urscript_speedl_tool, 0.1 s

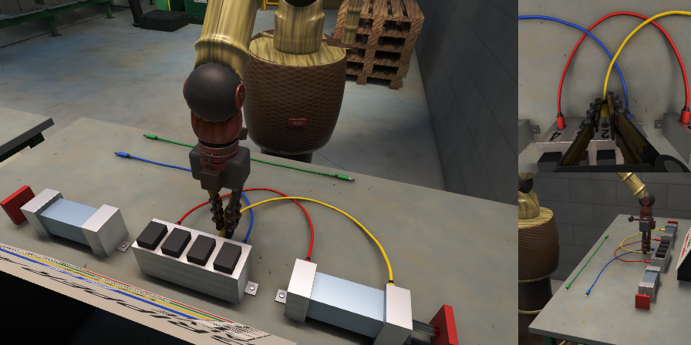R -59 463 409, 1 100 1, 95 0 -32, 12. Camera 518, 1 63 78, 100 -2 0

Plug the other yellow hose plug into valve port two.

speedl(in_tool([-0.019, 0.000, 0.001, 0.00, 0.00, 0.00]), a=5)
rq_move(254)
